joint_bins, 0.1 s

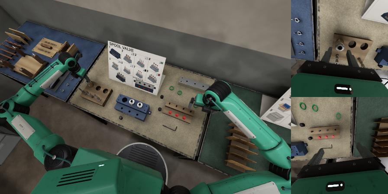R joints 100 58 -85 116 -79 100 -122, 504 -281 233, 0 0 -100, 0 -100 0, 110. L joints 83 77 -80 101 89 -94 18, 532 504 140, 0 0 -100, -10 -100 0, 49. Torso joints 595. Base. Camera 209 -113 942, 36 18 -92, 31 -95 -7

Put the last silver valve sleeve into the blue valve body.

128 128 128 128 128 128 128 255 128 128 128 128 128 128 128 114 128 128 128 128
